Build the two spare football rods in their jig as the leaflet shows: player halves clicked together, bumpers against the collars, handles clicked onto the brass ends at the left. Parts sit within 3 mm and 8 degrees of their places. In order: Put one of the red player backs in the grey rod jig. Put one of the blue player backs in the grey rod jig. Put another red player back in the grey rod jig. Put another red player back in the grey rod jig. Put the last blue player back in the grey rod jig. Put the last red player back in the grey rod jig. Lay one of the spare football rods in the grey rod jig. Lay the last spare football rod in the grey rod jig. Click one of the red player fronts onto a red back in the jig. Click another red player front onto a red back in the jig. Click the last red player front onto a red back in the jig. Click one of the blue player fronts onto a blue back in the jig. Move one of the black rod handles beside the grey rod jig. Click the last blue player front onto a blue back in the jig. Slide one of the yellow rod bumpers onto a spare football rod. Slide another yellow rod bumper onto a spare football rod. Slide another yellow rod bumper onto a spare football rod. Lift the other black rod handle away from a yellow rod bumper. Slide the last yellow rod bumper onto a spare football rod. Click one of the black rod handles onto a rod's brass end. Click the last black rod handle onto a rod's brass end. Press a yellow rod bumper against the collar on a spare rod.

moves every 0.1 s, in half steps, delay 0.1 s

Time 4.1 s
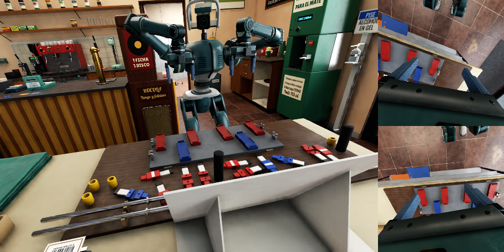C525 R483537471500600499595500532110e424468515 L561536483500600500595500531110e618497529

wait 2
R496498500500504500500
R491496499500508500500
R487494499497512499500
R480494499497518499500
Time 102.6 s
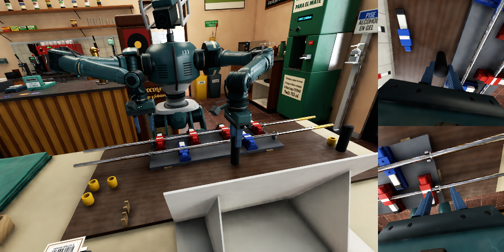C525 R444576414500600499402500482043e372502429 L532580385500600500482500598030e572516448

L500506500
L500506500
hold
hold
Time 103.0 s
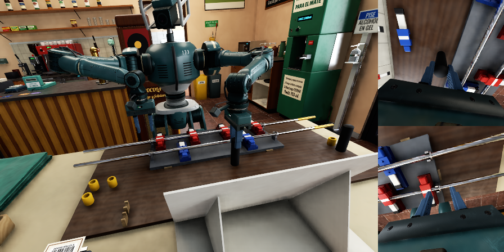C525 R444576414500600499402500482043e373502429 L532581385500600500482500598030e572517448

hold
L500500500500500500520
hold
hold
hold
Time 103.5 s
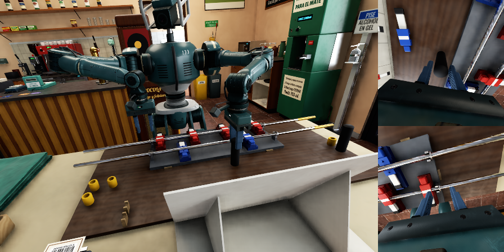C525 R444576414500600499402500482043e373502429 L532581385500600500482500598048e572517448

hold
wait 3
L500482500
L500460500
L500426500
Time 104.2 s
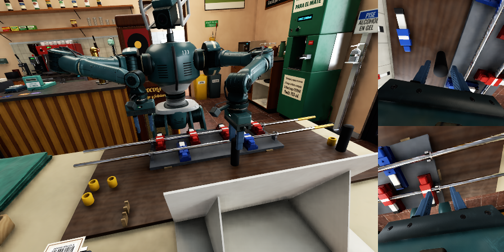C525 R444576414500600499402500482043e373502429 L532579385500600500482500598050e572515448

L499398498500498500508
L497386486500492500500
L494396472498480501500
L491430459496456500500
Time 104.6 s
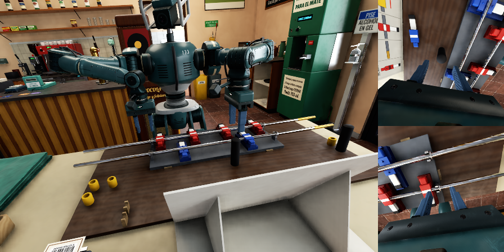C525 R444576414500600499402500482043e373502429 L531557383500600500478500597058e569505448

L489464448493434498500
L490488446493424498500
L492498450491422499500
L493506452490422502500
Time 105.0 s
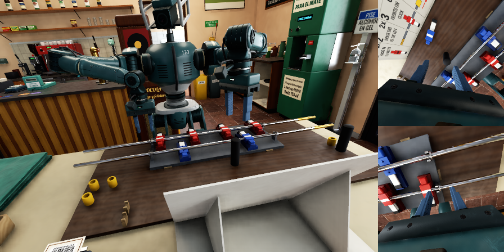C525 R444576414500600499402499482043e373502429 L529550373502600495434505575058e559503443

L491512454488424502500
L493522460489424504500
L494530466489424504500
L496538472487424505500
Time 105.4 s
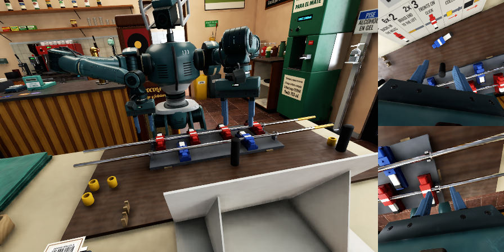C525 R444576414500600499402499482043e373502429 L528553363504599489404507527058e551505439

L496546478488424507500
L499558485488428509500
L501574491488436507500
L500596496491460505500
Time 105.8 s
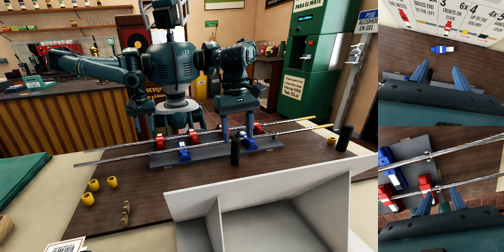C525 R444576414500600499402500482043e373502429 L527564359507598484404502472058e551511438

L500614500
L500610500500498500500
L500588500
L500560500
